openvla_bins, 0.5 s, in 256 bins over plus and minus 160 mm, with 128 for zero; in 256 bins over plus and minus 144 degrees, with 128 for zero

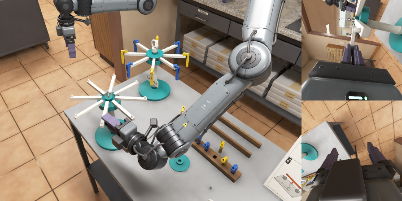R -369 -235 1094, -8 75 65, -39 -63 67, 94. L -144 63 784, -72 -47 51, 0 73 68, 11. Base. Camera 1594, 0 -73 -68

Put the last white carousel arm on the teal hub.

128 128 128 128 128 128 255 128 130 129 128 128 128 64 128 128 128
